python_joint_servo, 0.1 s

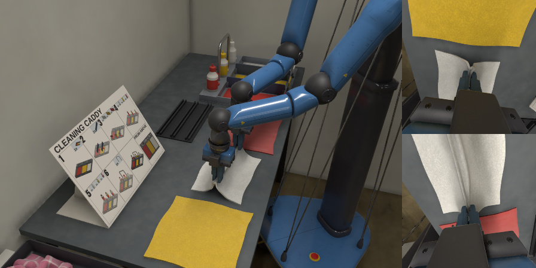R joints -31 9 80 0 -89 -16, 436 -3 881, 0 1 -100, 73 -68 0, 7. L joints -8 25 57 0 -82 56, 573 142 881, 1 -1 -100, 73 -68 1, 7. Torso joints 831. Base. Camera 941 1040 1708, -27 -78 -56, -95 33 0
right.servo_j([-0.535, 0.165, 1.399, 0.005, -1.560, -0.286])
right.gripper.move(0.007)
left.servo_j([-0.147, 0.438, 1.002, 0.004, -1.433, 0.972])
left.gripper.move(0.007)
torso.move(0.831)
base.move(0.000, 0.000, 0.000)

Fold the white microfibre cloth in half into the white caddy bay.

right.servo_j([-0.535, 0.161, 1.479, 0.005, -1.639, -0.287])
right.gripper.move(0.005)
left.servo_j([-0.147, 0.419, 1.105, 0.004, -1.520, 0.974])
left.gripper.move(0.004)
